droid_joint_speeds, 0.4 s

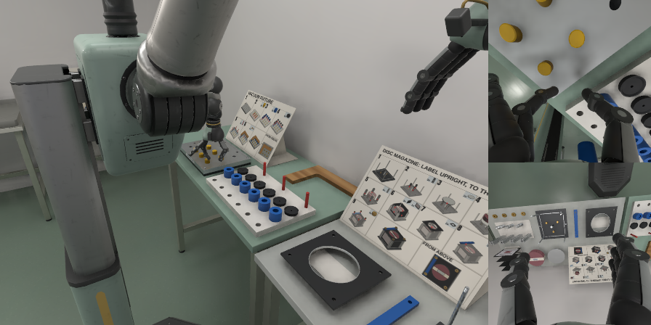R joints -3 145 -3 88 -84 55 1, 402 -537 499, 0 0 -100, 0 100 0, 126, tips 0 -75 145, 23 74 147, 0 74 147, -23 74 147. L joints 93 67 -117 115 -68 -10 -88, 411 361 57, -1 1 -100, 71 -71 -1, 37, tips 0 29 145, 23 -102 129, 0 -26 147, -23 -102 130. Torso joints 845. Base. Camera -68 -729 622, 45 77 -45, 87 -50 1

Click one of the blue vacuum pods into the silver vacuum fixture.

[0.02, -0.01, 0.00, 0.02, 0.00, -0.02, 0.02, 0.00, 0.000, 0.000, 0.000, 0.000, 0.000, 0.000, 0.000, 0.000, 0.000, 0.000, 0.000, 0.000, -0.03, -0.47, 0.09, 0.02, -0.01, 0.01, 0.49, 0.57, 0.000, 0.021, 0.000, 0.000, 0.000, 0.000, 0.000, -0.020, 0.000, 0.000, 0.000, 0.000, 0.005, 0.000, 0.000, 0.000]
